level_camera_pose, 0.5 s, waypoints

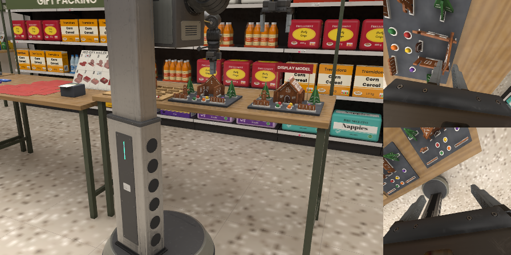R 366 40 1538, 0 100 0, 76 0 -65, 110. L 124 289 1964, 0 100 0, 43 0 91, 24. Base. Camera 1285, 0 31 95, 100 0 0
R592510635500600500576500435110 L531572741500600500543500591024 B500500500

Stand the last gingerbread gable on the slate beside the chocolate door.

L490569762500600500543500591024
